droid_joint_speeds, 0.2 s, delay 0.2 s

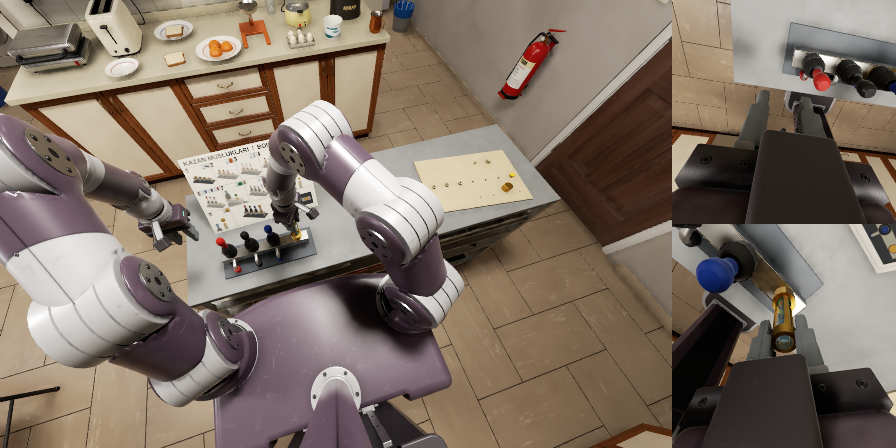R joints -31 34 31 89 0 26 -27, 404 16 997, 0 0 -100, 84 -54 0, 26. L joints 19 21 21 109 0 30 -19, 395 305 1081, 0 0 -100, 1 -100 0, 33. Torso joints 856. Base. Camera 5 -16 1713, 45 -13 -89, -27 -96 0

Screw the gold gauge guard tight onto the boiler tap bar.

[-0.02, -0.01, 0.01, 0.00, -0.06, -0.01, 1.44, 0.74, 0.00, 0.00, 0.00, 0.00, 0.00, 0.00, 0.00, 0.64, 0.000, 0.000, 0.000, 0.00]
